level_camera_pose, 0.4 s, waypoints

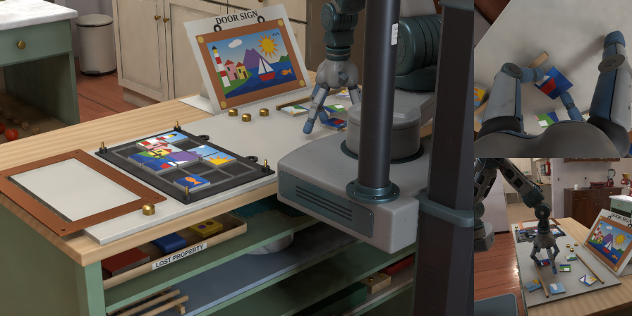R 236 665 1842, 0 100 0, -72 0 69, 51, tips 0 -35 156, 113 0 147, 0 35 156, -113 0 147. Base. Camera 1493, -1 38 92, 100 2 0
R559666710500600500428500569051t500500500i500500500m500500500r500500500 B500500500

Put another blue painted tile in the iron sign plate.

R559663710500600500428500569036t500505499i492500506m500492498r510500506
